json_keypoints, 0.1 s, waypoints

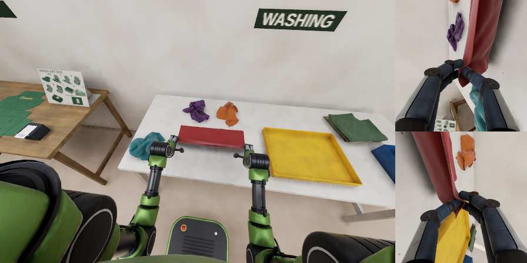R 571 -222 156, 90 -5 -43, 43 -2 90, 0, tips 0 -7 146, 12 4 146, -12 4 148. L 572 214 156, 90 -6 -43, -43 3 -90, 0, tips 0 4 146, 12 -3 148, -12 -6 147. Base. Head 8 52. Camera 107 10 862, 61 9 -79, 14 -99 0
{"right": {"points": [463.0, -215.9, 207.3, 566.9, -221.7, 146.6, 575.5, -222.2, 164.7], "thumb": [0.0, -7.0, 145.8], "index": [11.5, 4.2, 146.4], "middle": [-11.5, 4.1, 147.6]}, "left": {"points": [463.3, 221.4, 207.2, 567.2, 214.1, 146.9, 575.8, 213.5, 165.0], "thumb": [0.0, 4.4, 146.1], "index": [11.5, -3.4, 147.6], "middle": [-11.5, -6.2, 147.2]}, "base": [0.0, 0.0, 0.000], "head": [0.140, 0.907]}

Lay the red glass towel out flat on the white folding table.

{"right": {"points": [434.1, -216.3, 182.4, 534.1, -221.9, 115.5, 543.8, -222.4, 133.0], "thumb": [0.0, 7.2, 139.0], "index": [11.5, -5.1, 141.9], "middle": [-11.5, -8.4, 142.1]}, "left": {"points": [435.0, 221.8, 182.4, 535.1, 214.7, 115.9, 544.7, 214.0, 133.4], "thumb": [0.0, -10.3, 138.7], "index": [11.5, 8.6, 141.8], "middle": [-11.5, 5.0, 142.0]}, "base": [-0.2, -0.3, 0.000], "head": [0.145, 0.906]}
